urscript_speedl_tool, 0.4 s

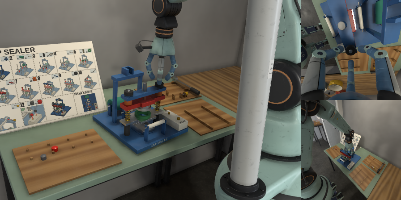R 61 360 957, 0 100 0, 6 0 100, 43, tips 0 -29 147, 25 14 147, -26 15 146. Base. Camera 571, 3 43 90, 100 -7 0

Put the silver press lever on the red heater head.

speedl(in_tool([0.000, 0.000, -0.016, 0.00, 0.00, 0.00]), a=5)
rq_move(179)
set_thumb([0.000, 0.000, 0.000])
set_index([0.000, 0.000, 0.000])
set_middle([0.000, 0.000, 0.000])
set_base([0.000, 0.000, 0.000])
